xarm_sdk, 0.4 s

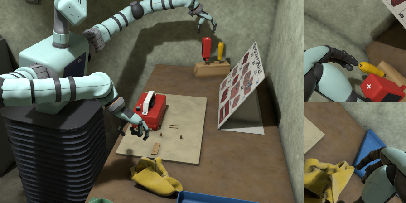R 530 -317 172, 0 0 -100, 100 -3 0, 42, tips 13 2 98, 13 76 99, 6 36 62. L 623 554 270, -1 10 -100, -93 -37 -3, 68, tips 13 1 105, 20 -80 106, 5 -80 105. Base. Camera 834 -1054 769, -27 82 -50, 95 30 -1
right.set_servo_cartesian([530.3, -317.3, 171.9, -179.8, 0.1, 88.5])
right.set_gripper_position(440)
right.move_thumb(12.9, 2.0, 98.1)
right.move_index(12.8, 76.3, 99.3)
right.move_middle(5.6, 36.4, 61.9)
left.set_servo_cartesian([622.5, 553.6, 270.4, -178.2, 5.4, -68.0])
left.set_gripper_position(720)
left.move_thumb(12.9, 1.0, 104.8)
left.move_index(19.9, -79.7, 105.6)
left.move_middle(5.2, -80.1, 105.0)
base.move(0.0, 0.0, 0.0)

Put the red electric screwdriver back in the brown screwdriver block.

right.set_servo_cartesian([529.9, -317.2, 172.4, -179.9, 0.1, 88.5])
right.move_thumb(13.0, 2.5, 98.1)
right.move_index(12.8, 76.2, 99.3)
right.move_middle(5.6, 37.2, 61.8)
left.set_servo_cartesian([577.9, 467.8, 280.3, -179.6, 1.9, -73.1])
left.set_gripper_position(721)
left.move_thumb(12.9, 1.7, 104.6)
left.move_index(19.8, -79.2, 105.5)
left.move_middle(5.1, -79.4, 105.5)
base.move(0.0, 0.1, 0.0)
